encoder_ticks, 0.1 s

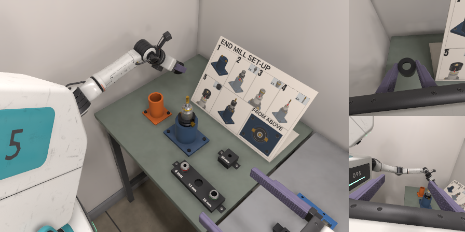R joints 46 39 -7 109 -52 79 -32, 384 -98 417, -10 99 -7, 100 10 -1, 128. L joints 62 47 -39 52 -130 57 9, 720 553 120, 67 17 -72, 24 -97 -1, 50. Torso joints 389. Camera 169 -229 918, 36 54 -76, 82 -57 -1
2577,2487,1966,3292,1461,2947,1680,128,2756,2582,1605,2641,570,2695,2147,50,389

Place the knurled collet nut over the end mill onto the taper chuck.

2577,2488,1967,3293,1461,2947,1680,128,2814,2604,1610,2682,604,2777,2108,40,389
